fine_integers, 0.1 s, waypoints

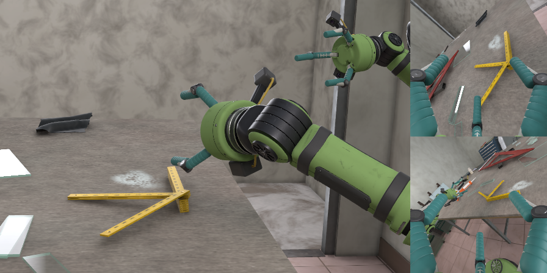R 442 -112 250, 28 96 -7, 96 -28 -8, 102. L 394 357 169, 89 -42 -20, -45 -86 -21, 102. Camera -224 1176 381, 58 -79 -21, -80 -60 4
44239,-11245,24951,-14985,-10397,-13172,10193,39447,35702,16912,22053,-7536,18933,10199

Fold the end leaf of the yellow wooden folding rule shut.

44249,-11255,24941,-14978,-10397,-13168,10197,42941,31551,14412,23624,-8913,17177,10200
